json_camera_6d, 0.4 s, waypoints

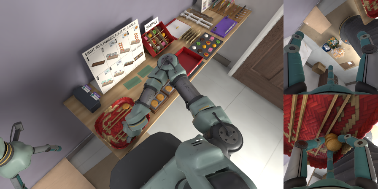R -62 205 867, -17 43 89, 74 65 -17, 43, tips 0 -26 145, 29 14 146, -28 14 146. L -354 230 520, -5 53 85, 77 -52 37, 142, tips 0 82 147, 71 -41 147, -71 -41 147. Base. Camera 873, 5 -53 -85
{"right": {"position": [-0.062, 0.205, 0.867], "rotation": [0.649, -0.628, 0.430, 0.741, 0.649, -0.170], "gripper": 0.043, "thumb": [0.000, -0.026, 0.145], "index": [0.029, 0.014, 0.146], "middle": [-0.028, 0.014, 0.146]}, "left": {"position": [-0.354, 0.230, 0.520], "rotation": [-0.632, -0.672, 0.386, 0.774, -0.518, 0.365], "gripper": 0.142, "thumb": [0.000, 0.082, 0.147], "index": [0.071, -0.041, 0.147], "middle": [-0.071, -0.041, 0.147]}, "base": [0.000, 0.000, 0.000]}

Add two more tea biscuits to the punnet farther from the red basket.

{"right": {"position": [-0.065, 0.201, 0.868], "rotation": [0.648, -0.629, 0.429, 0.741, 0.649, -0.169], "gripper": 0.028, "thumb": [0.000, -0.025, 0.145], "index": [0.022, 0.013, 0.144], "middle": [-0.022, 0.013, 0.145]}, "left": {"position": [-0.355, 0.230, 0.520], "rotation": [-0.631, -0.673, 0.385, 0.774, -0.517, 0.366], "gripper": 0.142, "thumb": [0.000, 0.082, 0.147], "index": [0.071, -0.041, 0.147], "middle": [-0.071, -0.041, 0.147]}, "base": [0.000, 0.000, 0.000]}
